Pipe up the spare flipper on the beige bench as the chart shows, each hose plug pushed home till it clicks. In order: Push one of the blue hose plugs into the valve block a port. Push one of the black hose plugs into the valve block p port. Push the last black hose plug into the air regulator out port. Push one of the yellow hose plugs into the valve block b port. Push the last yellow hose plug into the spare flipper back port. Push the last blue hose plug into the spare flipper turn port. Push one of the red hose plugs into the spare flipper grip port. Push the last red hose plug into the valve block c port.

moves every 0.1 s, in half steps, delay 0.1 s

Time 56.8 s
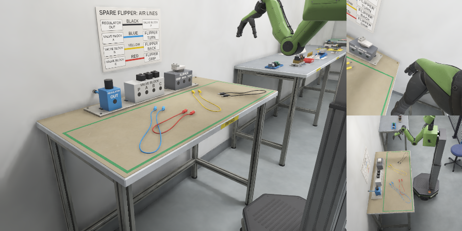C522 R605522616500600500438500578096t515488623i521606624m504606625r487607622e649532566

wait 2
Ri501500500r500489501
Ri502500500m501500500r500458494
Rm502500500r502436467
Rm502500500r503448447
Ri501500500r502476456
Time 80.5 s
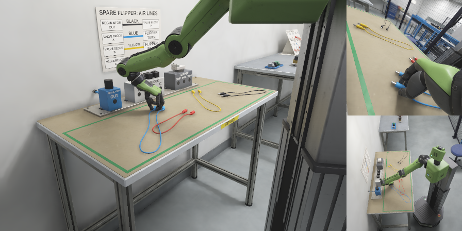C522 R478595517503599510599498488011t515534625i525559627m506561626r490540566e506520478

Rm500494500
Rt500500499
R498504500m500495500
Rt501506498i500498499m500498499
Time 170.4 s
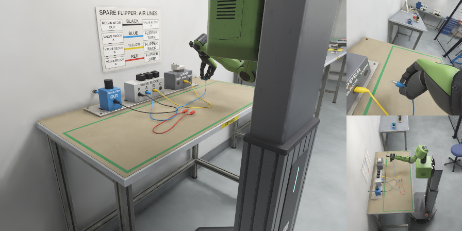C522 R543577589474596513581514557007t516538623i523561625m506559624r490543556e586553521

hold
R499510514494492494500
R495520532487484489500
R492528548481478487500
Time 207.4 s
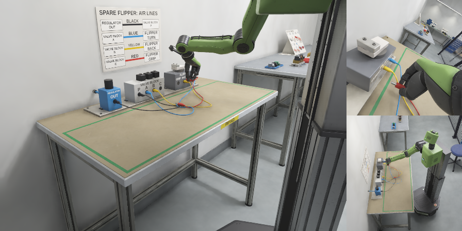C522 R523577583489599506569503572007t514535624i523557626m506556625r490543556e579523532

R498500500
R498510498498502498500
R504526496494506498500
R504534496494508498500
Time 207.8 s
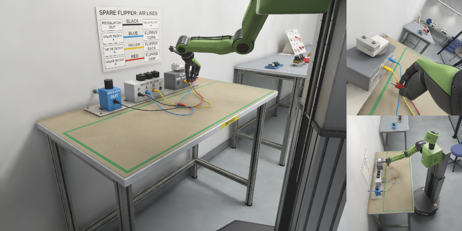C522 R523579583490599505570504571007t514535624i523557626m506556625r490543556e579523532

R498530502494508498500
R494520504
hold
R500502500
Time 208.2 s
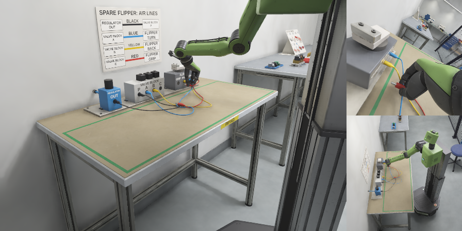C522 R523584583491600502573506568007t514535624i523557626m506556625r490543556e574524531

hold
R502500498500500500500
hold
hold
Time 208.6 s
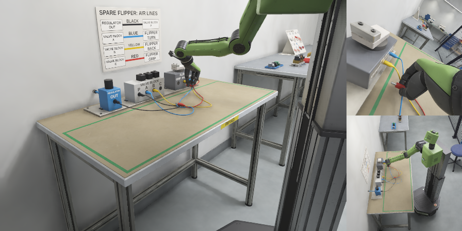C522 R523584583491600502573506568007t514535624i523557626m506556625r490543556e574524531

R500498498
hold
hold
hold
R477500521498500502500
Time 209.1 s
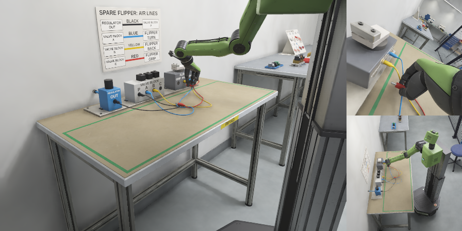C522 R523584583491600502573506568007t514535624i523557626m506556625r490543556e575524531

R458500538494500504500
R461500534494500504500
R475500521
R487498515500500504500
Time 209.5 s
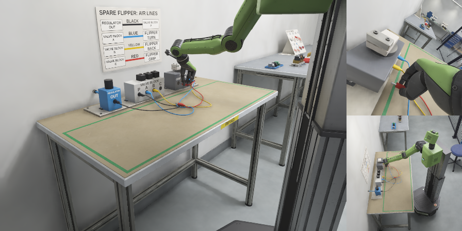C522 R517584588489599499573509568007t514535624i523557626m506556625r490543556e566521532

R492498510500500502500
R492498508498500502500
R492500506
R494500504
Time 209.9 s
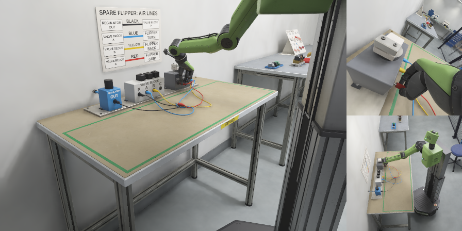C522 R514584591487599497573512568007t514535624i523557626m506556625r490543556e562519533

hold
hold
hold
R492498502t503520493i498489496m500491495
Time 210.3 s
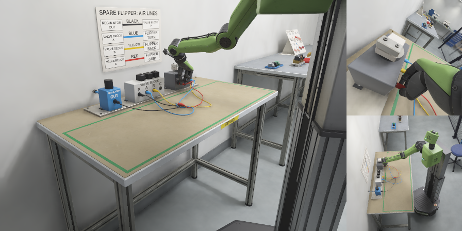C522 R514584592486599497573512568007t514535624i523557626m506556625r490543556e561518533

R488498505498500502500t504526489i498486494m499487493
R484498507t504527489i498485494
R482498509498500504500
R484498509
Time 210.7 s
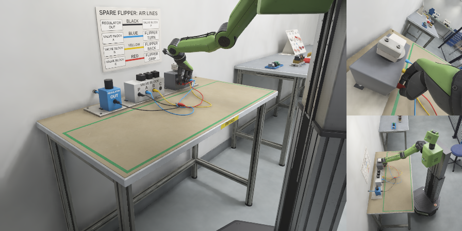C522 R512584592486599496573513567006t514535624i524557626m505556625r490543556e559517534

R480496509t505528488i496485494m500487493
R478496509498498504500
R476498509
R476496507
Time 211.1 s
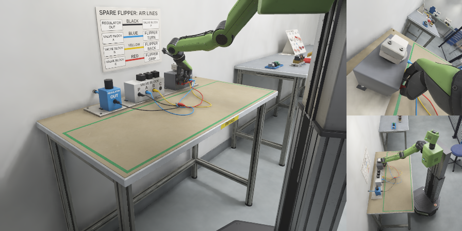C522 R512584593485599494573515567006t512536624i524557626m504556625r490543556e556515534

R476496507
R484500509
R488498509
R494498504
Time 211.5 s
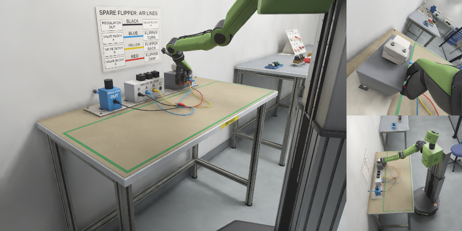C522 R511584594485599494573515567006t512537623i524558626m504557625r490543556e555515534

R498500498504500500500
R506502494504500500500
R510502492504500498500
R510502492
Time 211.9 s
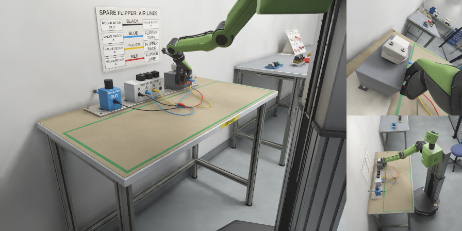C522 R511584594485599496573514567006t513537624i524558626m504557625r490543556e558516534

R510502494
hold
hold
R510502496m501487493
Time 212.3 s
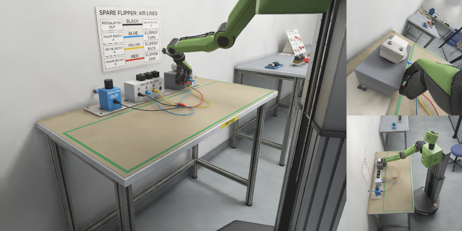C522 R511584593485599497573513567005t515536624i524557626m504555625r490543556e559517534

R510500498500500498500t502519493i498490496m501492496r500499502
R508498498t500504498i499501499m501503499r500498506
R508496498t499494500i500509500m501511501r500499507
R508486500500500496500t499491500i500510500m501512501r500500507
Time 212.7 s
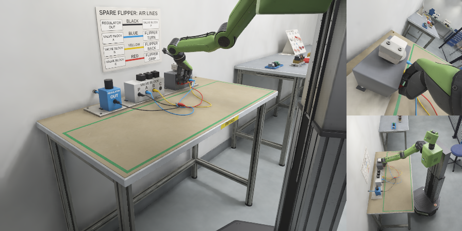C522 R512584593485599497573513568005t516536624i524556625m506554624r490542558e560517534

R510472500504502496500t499490501i500509501r500499505
R528460493510506496500t500495500i500504500
R553460484514508493500t500499500i500501500r500499502
R575478473520510495500t500501500
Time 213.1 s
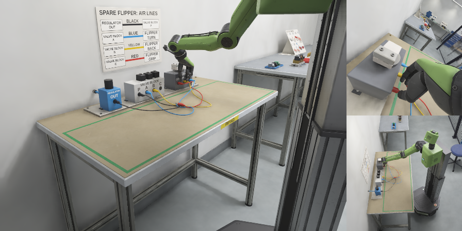C522 R514579593487599500574510567024t515527624i524566626m507566625r490541565e565518535

R589498466522512497500
R594512464520512499500
R593518466518512501500
R577520470514512501500
